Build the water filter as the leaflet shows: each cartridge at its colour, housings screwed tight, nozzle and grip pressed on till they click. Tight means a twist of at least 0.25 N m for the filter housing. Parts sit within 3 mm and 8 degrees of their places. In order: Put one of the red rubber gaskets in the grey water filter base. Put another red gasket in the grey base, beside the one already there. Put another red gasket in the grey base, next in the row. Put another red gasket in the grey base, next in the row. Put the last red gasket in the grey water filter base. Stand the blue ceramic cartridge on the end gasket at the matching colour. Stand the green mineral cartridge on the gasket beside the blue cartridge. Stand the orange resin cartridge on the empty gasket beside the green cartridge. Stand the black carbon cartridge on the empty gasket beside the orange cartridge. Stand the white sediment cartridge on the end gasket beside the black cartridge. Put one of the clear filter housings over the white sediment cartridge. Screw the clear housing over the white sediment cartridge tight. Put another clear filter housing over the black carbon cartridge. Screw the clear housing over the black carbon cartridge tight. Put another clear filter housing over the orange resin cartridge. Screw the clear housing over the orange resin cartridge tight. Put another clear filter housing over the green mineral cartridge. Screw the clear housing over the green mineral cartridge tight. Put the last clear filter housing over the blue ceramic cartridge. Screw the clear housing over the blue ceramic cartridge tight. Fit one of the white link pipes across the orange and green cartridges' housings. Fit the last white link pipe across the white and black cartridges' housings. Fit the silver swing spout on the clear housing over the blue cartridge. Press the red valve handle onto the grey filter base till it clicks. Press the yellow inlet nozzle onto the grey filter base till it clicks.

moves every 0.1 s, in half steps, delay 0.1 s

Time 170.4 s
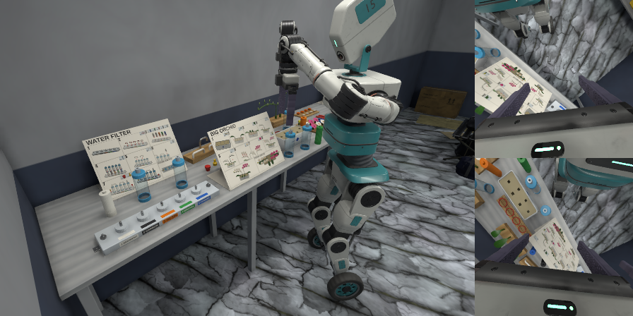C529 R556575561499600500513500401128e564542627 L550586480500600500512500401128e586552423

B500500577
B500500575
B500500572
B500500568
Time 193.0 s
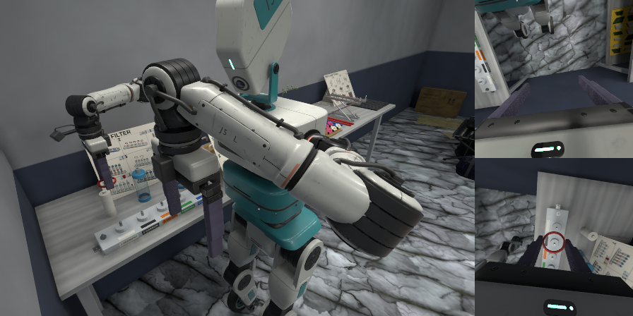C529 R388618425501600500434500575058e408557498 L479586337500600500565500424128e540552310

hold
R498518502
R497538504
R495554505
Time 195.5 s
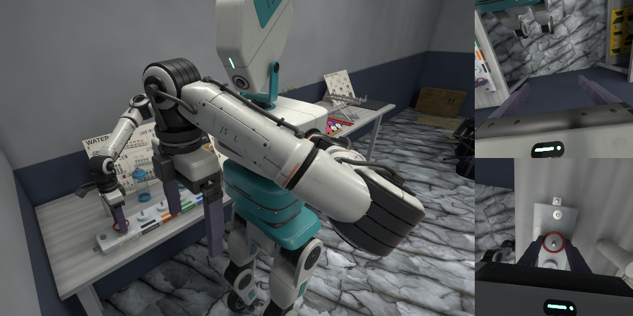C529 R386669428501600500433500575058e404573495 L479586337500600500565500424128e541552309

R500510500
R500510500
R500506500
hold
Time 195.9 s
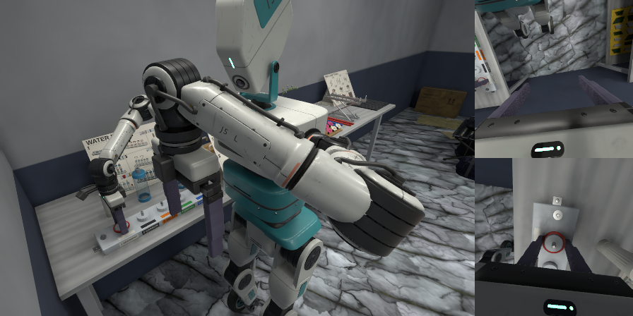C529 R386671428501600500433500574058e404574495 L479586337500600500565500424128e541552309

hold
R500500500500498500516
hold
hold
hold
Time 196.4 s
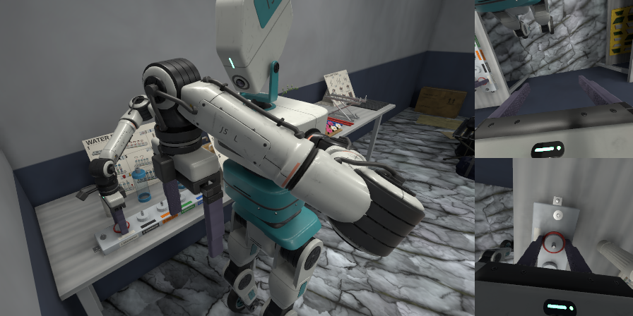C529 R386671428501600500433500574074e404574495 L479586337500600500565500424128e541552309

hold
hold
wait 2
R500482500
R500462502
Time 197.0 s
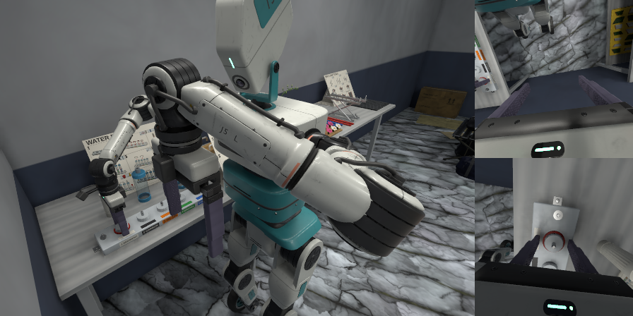C529 R386670428501600500433500574074e404574495 L479586337500600500565500424128e541552309

R500448500
R500440500
R500428498e505472509
R501420496
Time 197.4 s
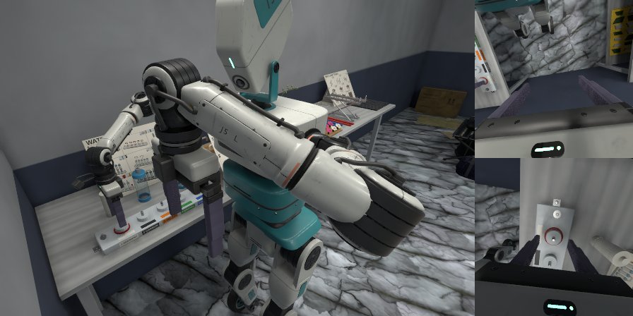C529 R386656427500600500433500574074e406569498 L479586337500600500565500424128e541552309

R505418493
R511420489
R516422484
R522424479
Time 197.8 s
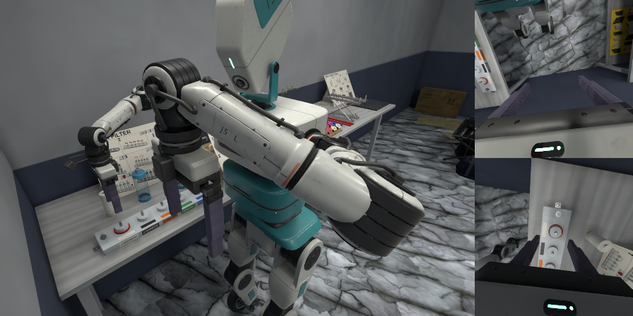C529 R388638425500600500433500574074e406564499 L479586337500600500565500424128e540552309

R523434477
R521446477e500470480
R519456477
R514464482
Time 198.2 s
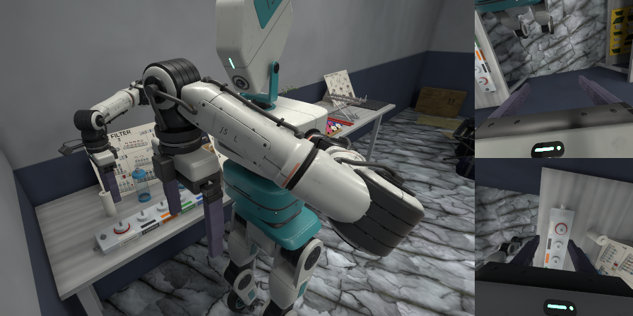C529 R393625420500600500433500574074e406558495 L479586337500600500565500424128e540552310

R507480489
R502496498
hold
hold
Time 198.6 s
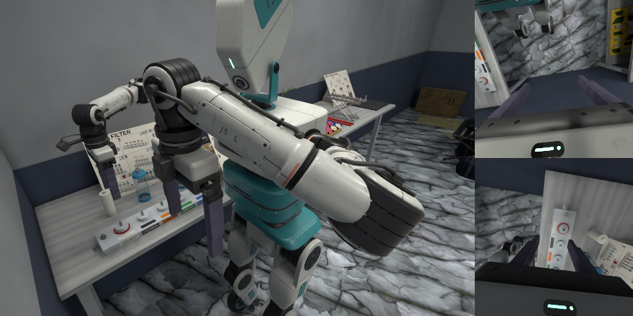C529 R394623419501600500433500574074e406557493 L479586337500600500565500424128e540552310

hold
R500500500 B497500500
B493500500
B487500500
B482500500
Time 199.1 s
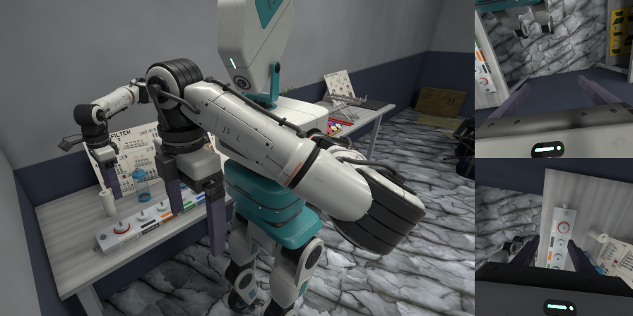C529 R396623421501600500433500574074e408557495 L481586338500600500565500424128e543552311

B477500500
B473500500
B468500500
B464500501
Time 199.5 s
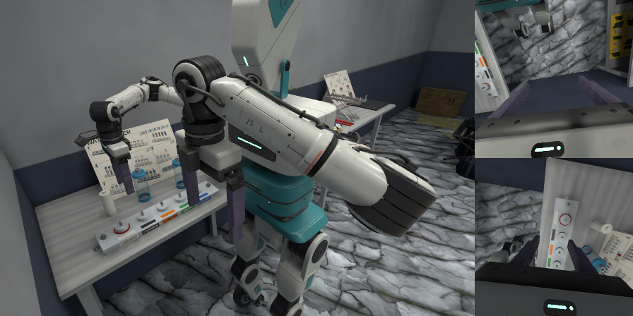C529 R405623428501600500433500574074e417557503 L490586346500600500565500424128e552552319

B460500501
B455500500
B451500500
B448500500
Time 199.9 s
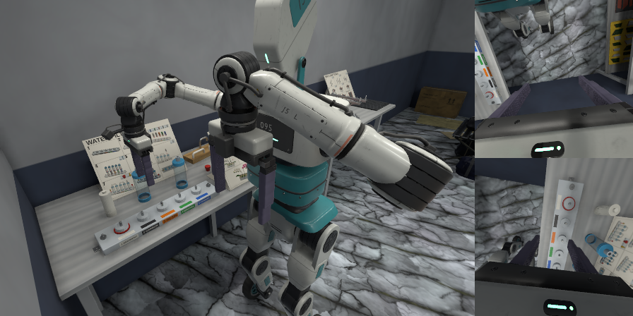C529 R420623441501600500432500574074e432557516 L505586359500600500565500424128e567552332

B444500500
B441500501
B438500501
B436500500
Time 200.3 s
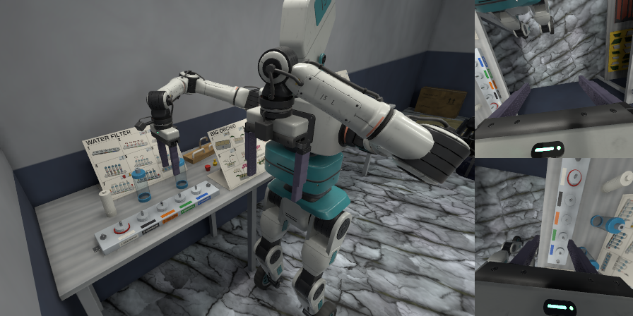C529 R440623458501600500432500574074e452557533 L525586376500600500566500424128e587552349

B434500500
B432500501
B430500501
B429500500
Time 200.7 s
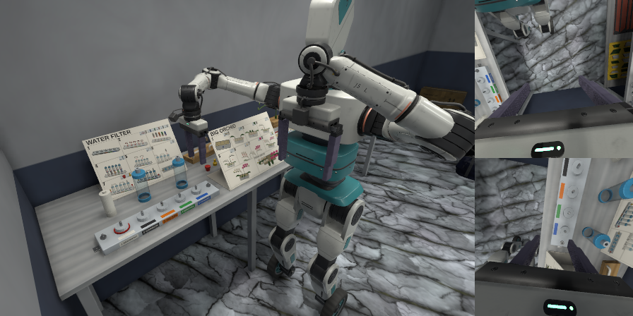C529 R463623478501600500432500574074e475557553 L548586396500600500566500425128e610552369

B428500500
B427500501
B427500501
B428500500
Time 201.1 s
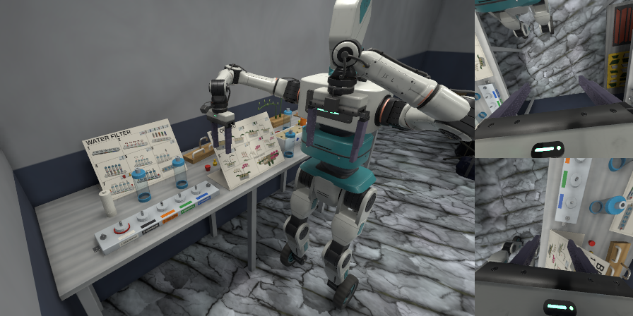C529 R487623499501600500432500573074e499557574 L573586418500600500566500425128e635552391

B429500500
B429500501
B430500501
B432500500
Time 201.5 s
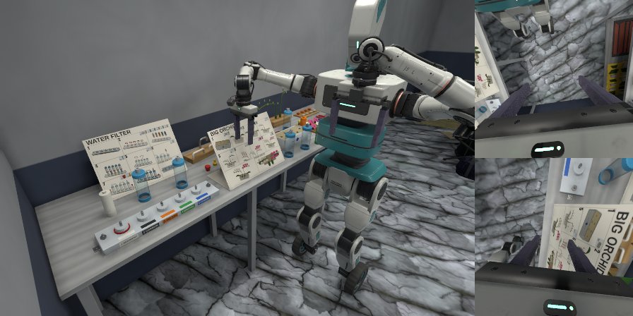C529 R511623520501600500432500573074e523557595 L597586439500600500566500425128e659552412

B434500500
B436500500
B439500501
B442500501
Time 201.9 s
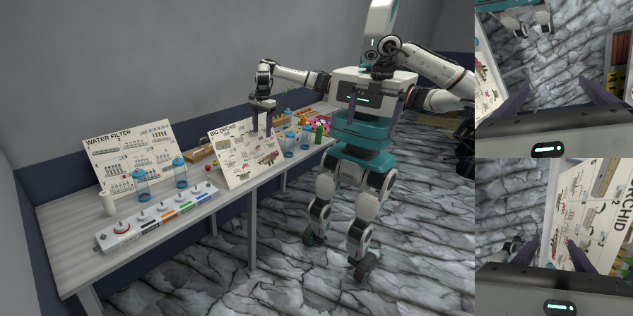C529 R533623539501600500432500573074e545557614 L619586458500600500566500425128e680552431

B445500500
B448500500
B452500500
B456500500
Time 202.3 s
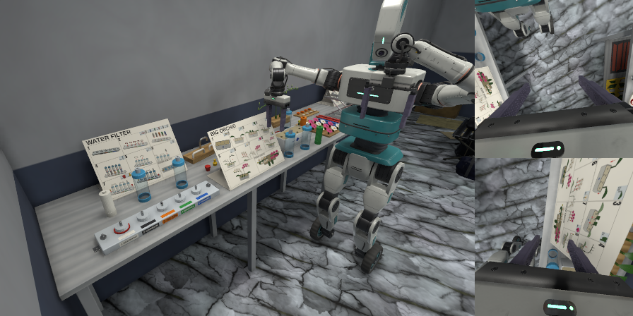C529 R551623554501600500432500573074e562557629 L636586473500600500566500425128e698552446

B460500501
B465500501
B469500500
B474500500
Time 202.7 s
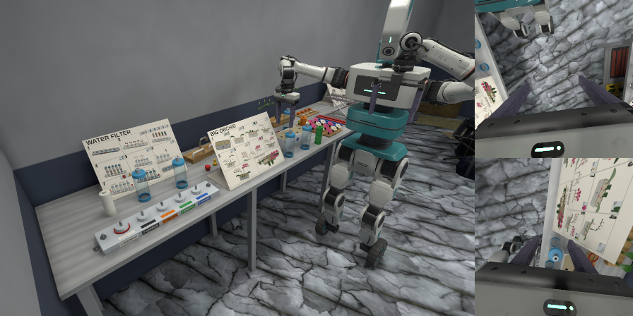C529 R563623565501600500432500573074e574557640 L649586484500600500566500425128e710552457

B478500500
B483500500
B489500500
B494500500
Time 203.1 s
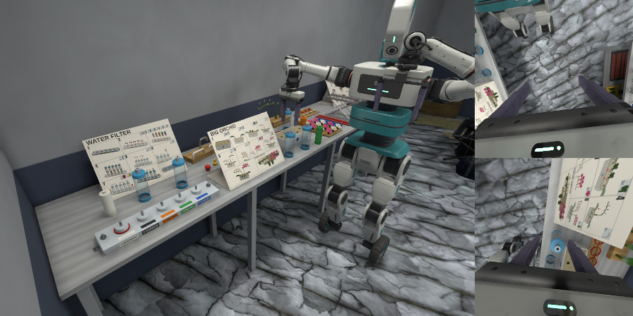C529 R569623570500600500432500573074e580557645 L655586489500600500566500425128e716552462

hold
hold
R490502517
R480504537
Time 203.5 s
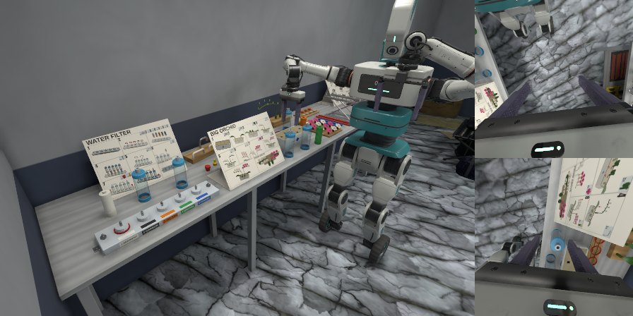C529 R568623572501600500432500573074e581557646 L655586489500600500566500425128e717552463

R474506554
R469506562500502500500
R460506571
R455508578
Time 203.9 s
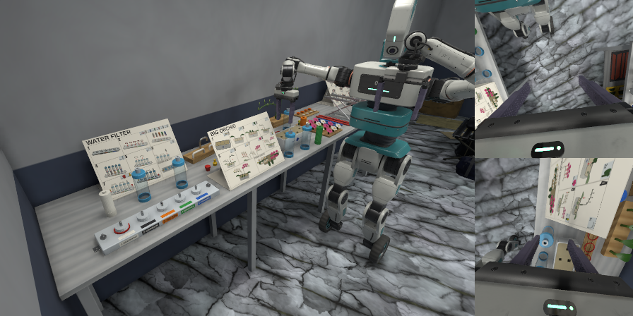C529 R561624585501600500432500574074e584562658 L655586489500600500566500425128e717552463

R451512579
R449514575502502500500
R444516571
R440520572
